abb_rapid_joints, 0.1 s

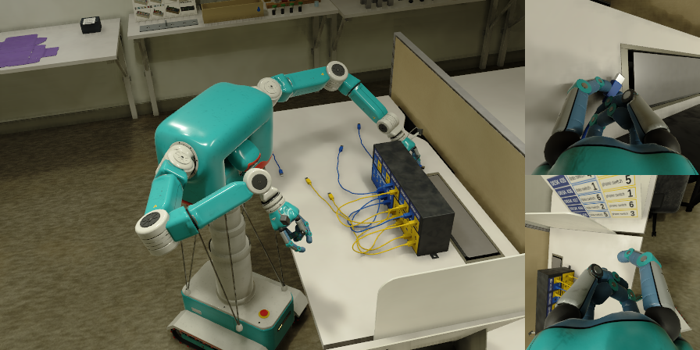R joints 64 78 -37 118 -112 82 53, 532 -336 1023, 64 0 -77, -77 0 -64, 0, tips 0 18 96, 19 0 123, 0 -16 67, -18 0 123. L joints 59 78 -88 75 -94 15 19, 577 558 737, 64 0 -77, 77 0 64, 0, tips 0 -18 95, 11 0 121, 0 16 67, -12 0 121. Torso joints 358. Base. Camera 1042 -1275 2014, -45 68 -58, 85 52 -7
T_ROB_R: MoveAbsJ [64.3,77.9,-37.5,117.6,-112.0,82.3,53.3], vmax, fine, tool0;
T_ROB_R: g_MoveTo 0.0;
T_ROB_R: Set_thumb [0.0,18.0,95.7];
T_ROB_R: Set_index [18.5,0.0,123.3];
T_ROB_R: Set_middle [0.0,-16.2,67.0];
T_ROB_R: Set_ring [-18.2,0.0,123.4];
T_ROB_L: MoveAbsJ [58.7,78.5,-88.2,75.0,-94.0,15.4,18.8], vmax, fine, tool0;
T_ROB_L: g_MoveTo 0.0;
T_ROB_L: Set_thumb [0.0,-17.8,95.5];
T_ROB_L: Set_index [11.3,0.0,120.6];
T_ROB_L: Set_middle [0.0,16.2,67.0];
T_ROB_L: Set_ring [-12.1,0.0,121.0];
Set_torso [358.1];
Set_base [0.0,0.0,0.0];

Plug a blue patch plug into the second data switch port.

T_ROB_R: MoveAbsJ [64.3,77.9,-37.4,117.7,-112.0,82.3,53.3], vmax, fine, tool0;
T_ROB_R: Set_thumb [0.0,23.8,85.5];
T_ROB_R: Set_index [18.3,0.0,123.3];
T_ROB_R: Set_middle [0.0,-16.0,75.6];
T_ROB_R: Set_ring [-18.1,0.0,123.5];
T_ROB_L: MoveAbsJ [59.9,86.7,-88.4,85.4,-95.2,20.3,21.1], vmax, fine, tool0;
T_ROB_L: Set_thumb [0.0,-23.3,85.1];
T_ROB_L: Set_index [-1.5,0.0,113.5];
T_ROB_L: Set_middle [0.0,16.2,75.3];
T_ROB_L: Set_ring [1.2,0.0,113.4];
